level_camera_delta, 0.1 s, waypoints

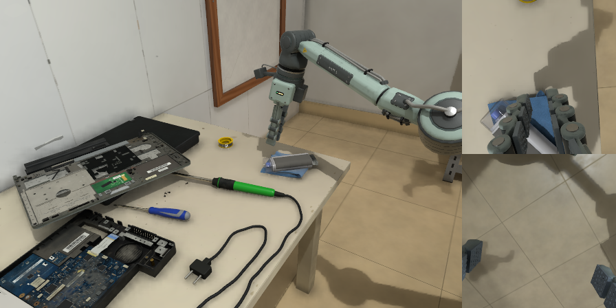R 687 277 830, 0 100 0, -99 0 -17, 116. L 91 398 766, -19 98 10, 47 0 88, 20. Camera 465, -3 50 86, 100 5 0

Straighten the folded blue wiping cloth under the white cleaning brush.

R500500500500500500500 L494503504499504496500
